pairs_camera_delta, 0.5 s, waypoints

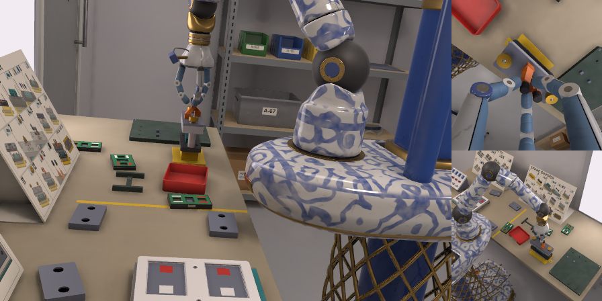R -88 -139 1359, -11 95 28, -33 -31 89, 19, tips 0 -18 147, 15 9 147, -15 9 146. Base. Camera 426, 12 -95 -29

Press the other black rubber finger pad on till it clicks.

position x=+2 y=-13 z=-4 grip=+7 thumb thumb_x=+0 thumb_y=-4 thumb_z=+0 index index_x=+4 index_y=+2 index_z=+0 middle middle_x=-4 middle_y=+3 middle_z=+0 | base forward=+0 left=+0 turn_left=+0.0
